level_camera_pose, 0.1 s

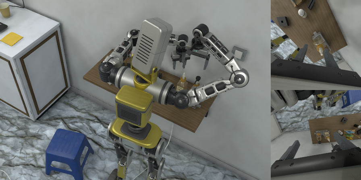R 332 1145 1266, 0 100 0, -90 0 44, 110. L 303 1392 1508, 0 100 0, 98 -1 17, 52. Base. Camera 1660, 1 73 68, 100 -2 0
R583786567500600500410500544110 L576848627500600500598499517052 B500500500

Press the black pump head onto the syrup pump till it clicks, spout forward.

L564848633500600500595500533052
